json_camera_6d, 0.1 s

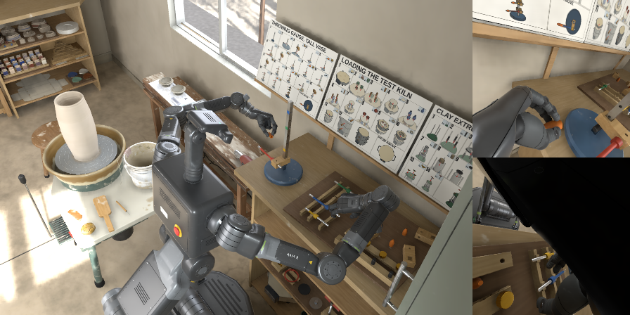R 407 219 1572, 5 42 91, -98 -14 12, 50, tips 15 14 124, 24 79 126, 6 79 126, -10 40 66, -21 39 59. L 157 -112 1931, 28 94 -17, -94 23 -25, 9, tips 15 -35 125, 24 -58 125, 6 -61 126, -10 -42 59, -21 -40 54. Base. Camera 1315, 0 -74 -67
{"right": {"position": [0.407, 0.219, 1.572], "rotation": [-0.179, 0.897, -0.404, -0.983, -0.142, 0.120], "gripper": 0.050, "thumb": [0.015, 0.014, 0.124], "index": [0.024, 0.079, 0.126], "middle": [0.006, 0.079, 0.126], "ring": [-0.010, 0.040, 0.066], "little": [-0.021, 0.039, 0.059]}, "left": {"position": [0.157, -0.112, 1.931], "rotation": [0.199, -0.232, -0.952, -0.938, 0.235, -0.253], "gripper": 0.009, "thumb": [0.015, -0.035, 0.125], "index": [0.024, -0.058, 0.125], "middle": [0.006, -0.061, 0.126], "ring": [-0.010, -0.042, 0.059], "little": [-0.021, -0.040, 0.054]}, "base": [0.000, 0.000, 0.000]}

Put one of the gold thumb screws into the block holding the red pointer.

{"right": {"position": [0.413, 0.225, 1.571], "rotation": [-0.163, 0.895, -0.415, -0.986, -0.129, 0.108], "gripper": 0.043, "thumb": [0.015, 0.019, 0.124], "index": [0.024, 0.074, 0.125], "middle": [0.007, 0.073, 0.126], "ring": [-0.010, 0.040, 0.065], "little": [-0.021, 0.039, 0.059]}, "left": {"position": [0.157, -0.112, 1.931], "rotation": [0.199, -0.232, -0.952, -0.938, 0.235, -0.253], "gripper": 0.000, "thumb": [0.014, -0.041, 0.123], "index": [0.024, -0.056, 0.125], "middle": [0.006, -0.057, 0.124], "ring": [-0.010, -0.042, 0.059], "little": [-0.021, -0.040, 0.054]}, "base": [0.000, 0.000, 0.000]}
